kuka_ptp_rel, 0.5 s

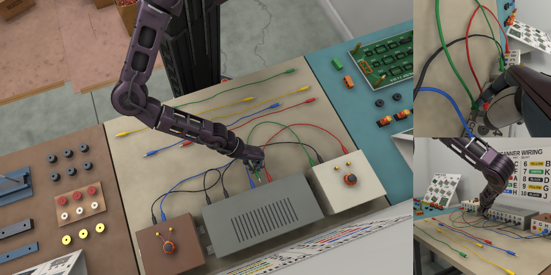R joints 11 56 -48 95 23 -15 -22, 462 -263 42, 55 -28 -78, 45 89 0, 1, tips 13 29 105, 13 49 106, 6 37 56, -9 35 50, -18 34 46. Torso joints 791. Base. Camera 544 -514 965, -28 23 -93, 72 69 -5

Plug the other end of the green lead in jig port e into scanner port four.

PTP_REL {A1 2.69, A2 0.12, A3 -2.58, A4 -1.72, A5 1.91, A6 1.08, A7 -0.82}
GRIP(0.0)
